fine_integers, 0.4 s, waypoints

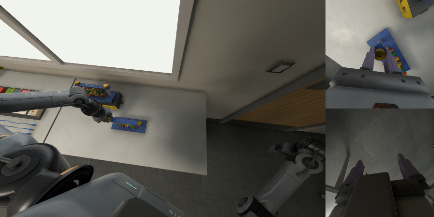R 501 -583 181, -2 -33 -95, -11 -94 33, 94. L 220 443 125, 0 0 -100, 91 -42 0, 28. Base. Head 28 69. Camera 210 26 844, 32 17 -93, 46 -89 0
50107,-58325,18134,28046,-1539,17,9400,22049,44314,12499,-26485,-16892,55,2845,0,0,0,4817,11999

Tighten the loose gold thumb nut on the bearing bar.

50120,-58331,18108,28111,-1523,-42,9400,21979,44192,12564,-31219,-3956,13,2258,-37,-5,6,4814,11999
